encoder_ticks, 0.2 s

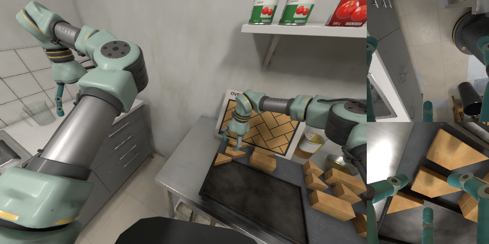R joints 99 24 -115 72 -100 85 -47, 601 -172 132, 0 0 -100, -40 -92 0, 64, tips 0 -40 146, 34 20 147, -35 21 146. L joints 111 -10 83 81 -63 -129 62, 485 434 379, 0 0 -100, 0 -100 0, 142, tips 0 82 147, 71 -41 147, -71 -41 147. Torso joints 486. Base. Camera 113 13 633, 77 11 -63, 14 -99 0
3170,2317,737,2869,909,3019,1516,64,0,-40,146,34,20,147,-35,21,146,3312,1936,2994,2970,1336,575,2754,142,0,82,147,71,-41,147,-71,-41,147,486,0,0,2048

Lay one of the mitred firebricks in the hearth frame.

3169,2310,729,2832,924,3022,1326,66,0,-41,146,36,21,147,-36,21,146,3312,1936,2994,2970,1336,575,2754,142,0,82,147,71,-41,147,-71,-41,147,486,0,0,2048
